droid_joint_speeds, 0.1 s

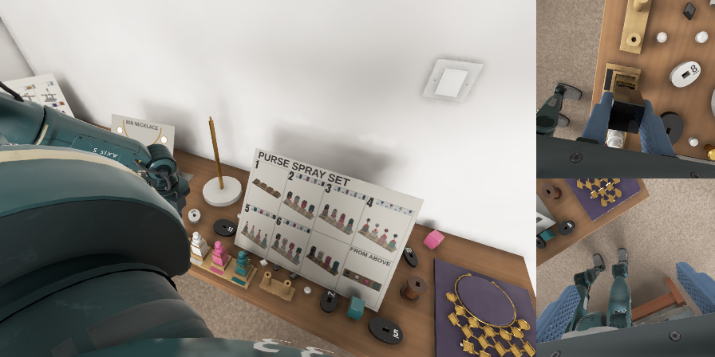R joints -21 137 35 115 -48 77 -137, 373 -242 463, 0 0 -100, 0 -100 0, 110. L joints 29 99 -73 106 -103 50 -60, 248 543 124, -4 11 -99, 97 26 -1, 29. Torso joints 497. Base. Head 42 42. Camera 91 56 672, 55 50 -67, 67 -74 0

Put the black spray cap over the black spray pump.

[0.00, 0.00, 0.00, 0.00, 0.00, 0.00, 0.00, 0.00, -0.08, -0.17, -0.06, -0.15, -0.11, -0.12, 0.05, 0.99, 0.000, 0.000, 0.000, 0.00, 0.00, 0.00]
